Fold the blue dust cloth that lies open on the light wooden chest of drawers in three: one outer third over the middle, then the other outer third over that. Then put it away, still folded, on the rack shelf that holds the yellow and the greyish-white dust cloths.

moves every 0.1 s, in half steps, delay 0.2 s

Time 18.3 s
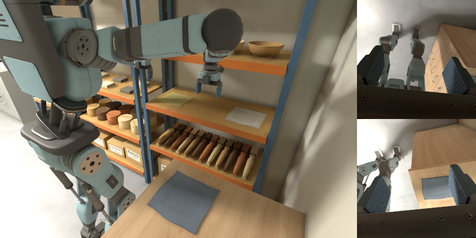C530 R541591471500600500586500449094e531510377 L449592545500600500586500449094e357556584

hold
E509498
E532494
R500500500 E564488
E596482
E622477
E637474
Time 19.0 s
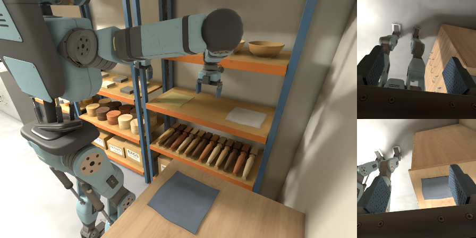C530 R541591471500600500586500449094e531510377 L449592545500600500586500449094e357556584

E638474
E626476
E601481
E567487
hold
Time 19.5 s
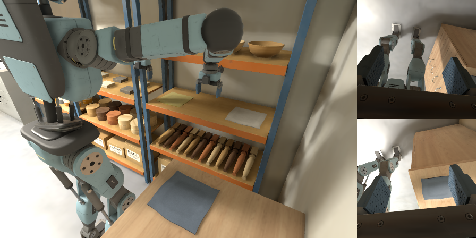C530 R541591471500600500586500449094e531510377 L449592545500600500586500449094e357556584

hold
hold
hold
hold
hold
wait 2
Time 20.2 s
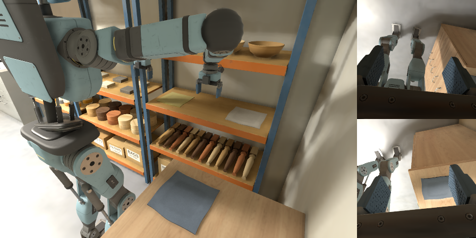C530 R541591471500600500586500449094e531510377 L449592545500600500586500449094e357556584

R498502499
R496506499502498501500
R496510499502496501500e500522490
R494512498503494503500e499532486
R493516497503492503500e499538486
R491516495503492503500e497544482
R489520494505492504500e495550481
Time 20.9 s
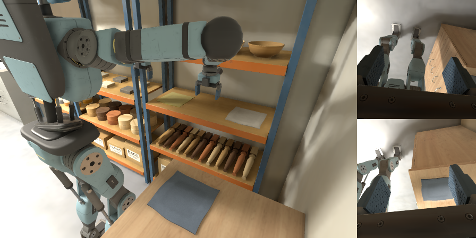C530 R540593470499600502588502452094e531515375 L448592545500600500586500449094e357556584

R488524493506492502500e490560474
R489526488506490502500e487564471
R487526487507490503500e482570468
R489528486507490503500
R488530480506490502500
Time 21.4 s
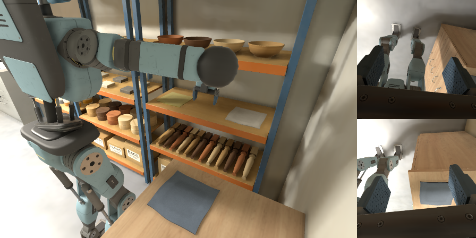C530 R537599468495600506591507460094e529530369 L449592545500600500586500449094e357556584

R489530476507492501500
R490532471507494501500
R491532467507494501500e449580461
R490532461506494499500e440584459
R490532456504496498500e432582460
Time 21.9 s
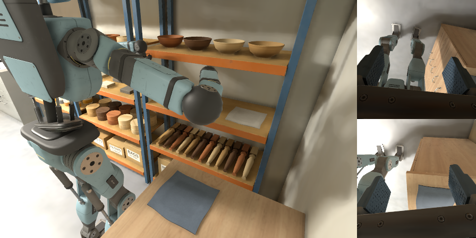C530 R534608462493599513594511468094e520551359 L449592545500600500586500449094e357556584

R492532450504500498500e425576459
R490534443503500497500e418570462
R488536436500502497500e411568464
R489534432500504497500e406562467
R485534426497504497500e402554469
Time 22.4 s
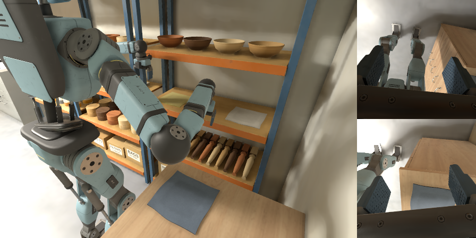C530 R531617448495598517595510470094e500573348 L449592545500600500586500449094e357556584

R480532420494506498500e397548471
R478530416493508497500e395542477
R475530413491508498500e393536480
R469528411490508500500e395528484
R466526408489508501500e396522488
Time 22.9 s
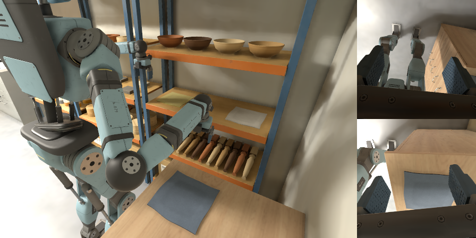C530 R526626425498599513593507464094e472588339 L449592545500600500586500449094e357556584

R464522411487510500500e398516492
R460518413486510501500e403512496
R457516416487508503500e408508500
R456514421487508503500e413502502
R455510425486508504500e422498504
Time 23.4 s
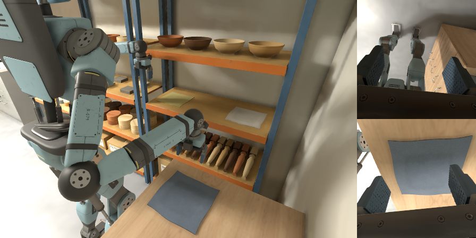C530 R516632400498600503590503456094e442594336 L448592545500600500586500449094e357556584

R457506432486508504500e429498504
R460506439489508504500e435496507
R462504446489506504500e442496507
R465502451489506504500e451494507
R469500462492506504500e461494507
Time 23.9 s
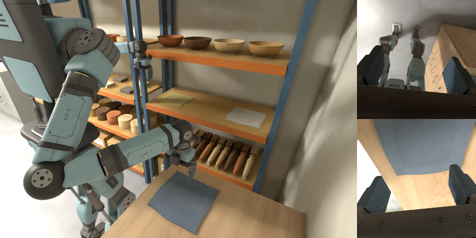C530 R504634381494599492586501449094e420594337 L448592545500600500586500449094e357556584

R476500470495504503500e469496506
R482500478496502502500e478496505
R490500487496502502500e487498503
R495500493
hold
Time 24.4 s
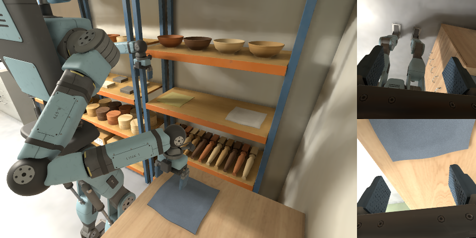C530 R497634372491599486584500446094e410592339 L448592545500600500586500449094e357556584

R500500500
hold
R502500501500500500483
R494516513501500496500
R482540532503498490461
R474560548504498485500
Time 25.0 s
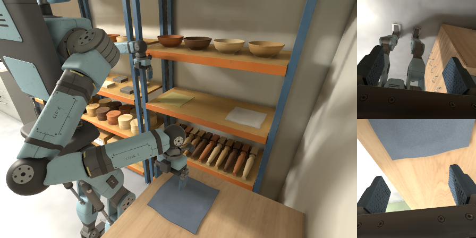C530 R497635372491598485584499446092e409592339 L449592545500600500586500449094e357556584

R469570557505498481478
R469568557505498481500
R473562553505498484490e448518548
R479552542506500487500
R482540532503500490500
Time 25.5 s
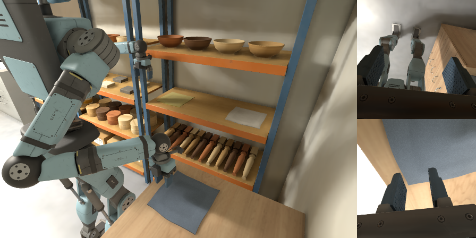C530 R489652386506599489584489447029e397596349 L448592545500600500586500449094e357556584

R489524520502500494500
R497510507
R499502502501500498500
hold
hold
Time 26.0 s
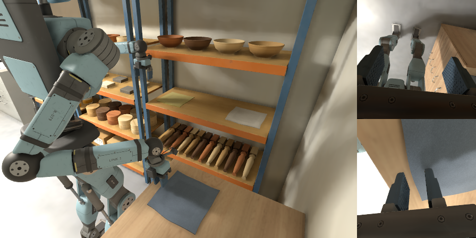C530 R486659392513599492583485446028e390599356 L448592545500600500586500449094e357556584

R499512502500502500500
R497534503500504500500
R497538503500504500500
R499528502
R499518502
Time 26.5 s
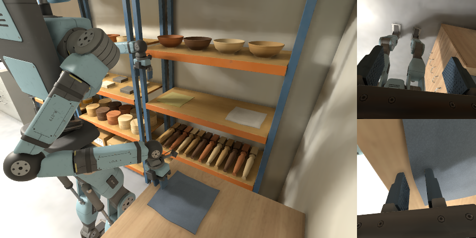C530 R486664392513599492582484445028e389600357 L448592545500600500586500449094e357556584

R500512500500500500495
hold
R505508497500500500494
R508508496
R509506495498500499492
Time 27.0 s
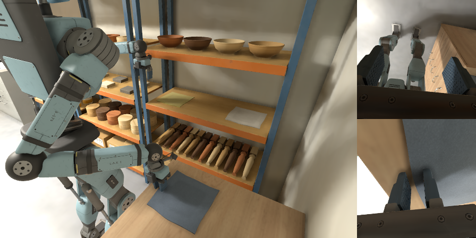C530 R485667393513599491582485444018e389601359 L448592545500600500586500449094e357556584

R511506493
R508506493500500500488
R508506493
R508506493
R508504493
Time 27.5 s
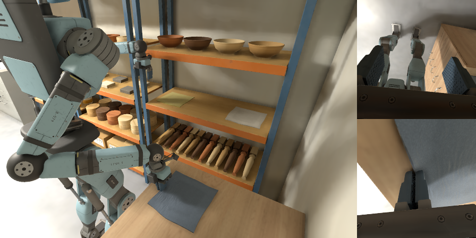C530 R487667392513599491582485445003e390601358 L448592545500600500586500449094e357556584

R508504493
R507498495
R507488495500502503500
R509476492505502507500
R513464490508500512500
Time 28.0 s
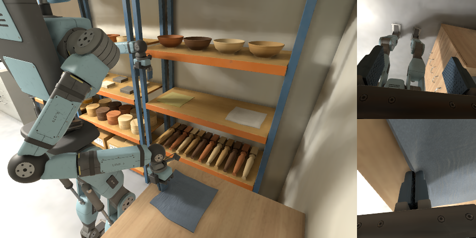C530 R489666391512599491582485444003e392601357 L448592545500600500586500449094e357556584

R520460485510500516500e535500477
R528462481512500517500
R536474478515500520500
R540488473517500524500
R541504472517500527500
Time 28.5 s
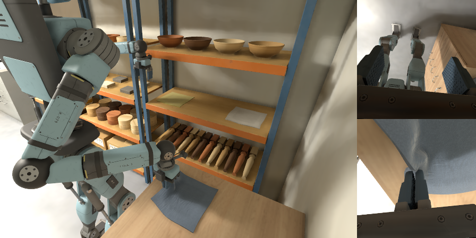C530 R494657387499600500582501443003e400601352 L448592545500600500586500449094e357556584

R540514473517500527500
R533522478518500525500
R525526482517500524500
R516526490514500521500
R507522495510500516500
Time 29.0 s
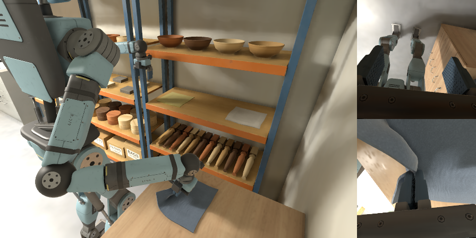C530 R504660380475595517579530446003e418603346 L449592545500600500586500449094e357556584

R503516497507500511500
hold
hold
hold
hold
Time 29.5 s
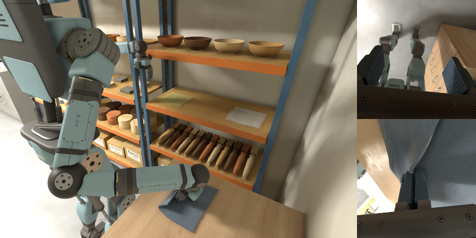C530 R506664378465591524575542449003e426605347 L449592545500600500586500449094e357556584

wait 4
R499500502
R496492505496500492500
R492482507490500484500
R483476512484500479500e455494502
R476476517483500476500
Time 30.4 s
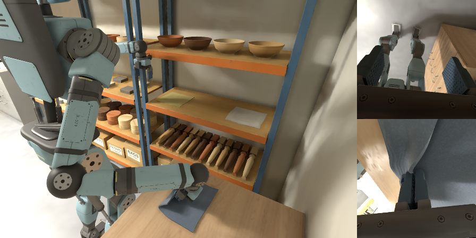C530 R506663379468592522576539448003e424604347 L449592545500600500586500449094e357556584

R468480520483500473500
R465484523483500473500
R464492525483500476500
R465502523485500477500
R471510520488500483500
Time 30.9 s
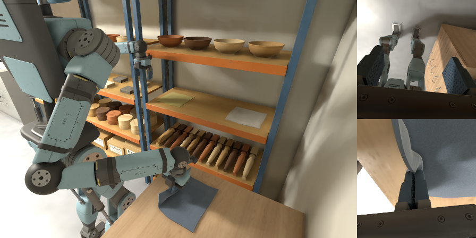C530 R499657383490599507582512444003e409602348 L449592545500600500586500449094e357556584

R476512517492500488500
R487508510495500493500
hold
hold
hold
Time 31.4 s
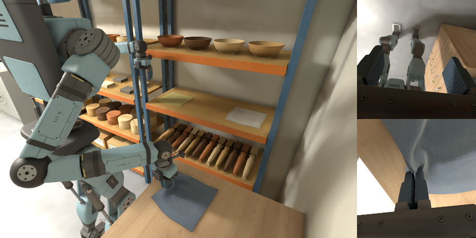C530 R491659388504600497582495443003e398600352 L448592545500600500586500449094e357556584

hold
hold
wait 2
R488510508498500496500
R476520517495500493500
R471524520495500493500
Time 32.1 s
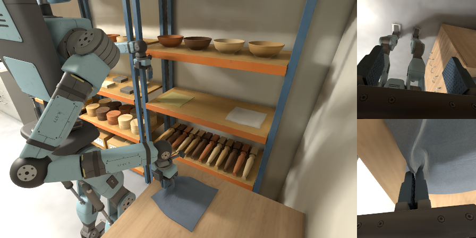C530 R491659388504600497582495443003e398600352 L449592545500600500586500449094e357556584

R472522519497500495500e469502526
R477520515
R484516513500500500520
R492508507
R496502502
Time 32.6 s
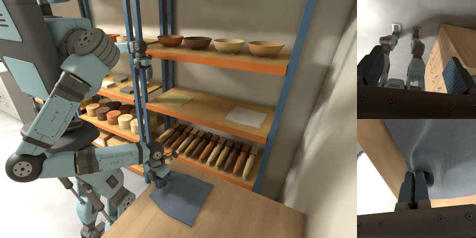C530 R485664393509599494582489443003e390601357 L448592545500600500586500449094e357556584

hold
R502498501500500500505
R508484506500500497500
R514472514497500495500
R518472519495500493500
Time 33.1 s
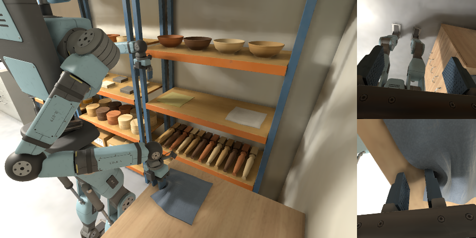C530 R483665394508599494582490443028e389601358 L448592545500600500586500449094e357556584

R518478519497500495500
R511488514
hold
hold
hold
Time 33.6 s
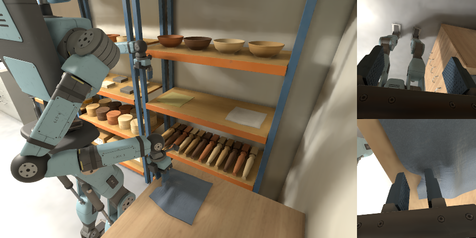C530 R487659399513599491581485444028e392603359 L449592545500600500586500449094e357556584

R522492482502498504500
R548482467505496509500
R564482456508494512500
R572486450510494513500e575504465
R573492448509494515500e578504471
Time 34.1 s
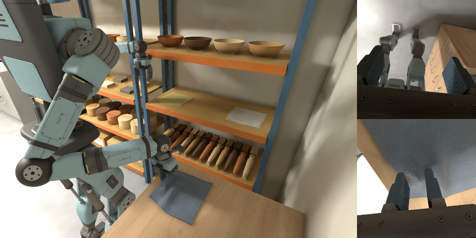C530 R494657394508599494583490445028e398603355 L448592545500600500586500449094e357556584

R573496448507494513500e581502473
R573502448507494513500
R572506450509494515500
R563510454508494512500
R553514460505496509500
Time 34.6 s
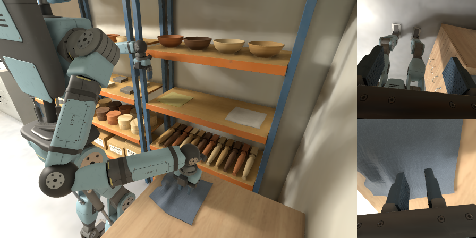C530 R514656379495600503586506450028e420604347 L448592545500600500586500449094e357556584

R541514472504498508500
R529512480503498505500
R517506488
hold
hold
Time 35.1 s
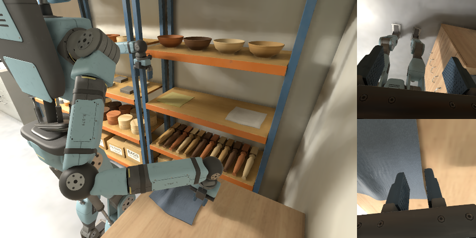C530 R526659371486599508587516453028e436603344 L449592545500600500586500449094e357556584

hold
hold
R497522503500506500500
R497542507500512500500
R498538506500510500500
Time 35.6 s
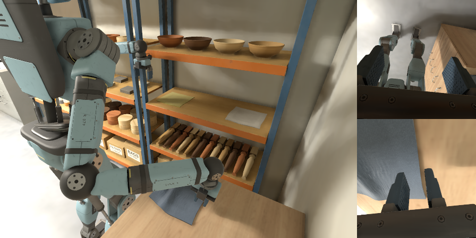C530 R527660371487599508587515453028e436603344 L448592545500600500586500449094e357556584

R499524502
R498516499
R499510502500500500496
R496508502
R495508503499500502494
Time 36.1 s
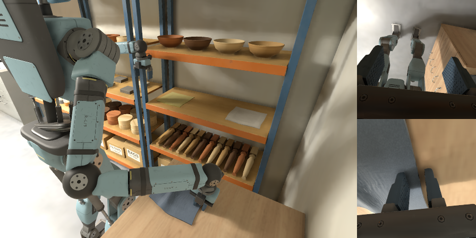C530 R526667372487599508584515448028e436606347 L448592545500600500586500449094e357556584

R493508505e494508508
R493506505502500501492
R491506505
R492506504502498501494
R492504504502500501494
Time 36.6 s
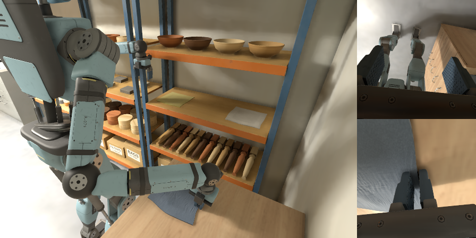C530 R525667372487599508584515448013e435607348 L448592545500600500586500449094e357556584

R491504505
R493504505
R495502503500498500500
R500494500500494500500
R505490497500492500500
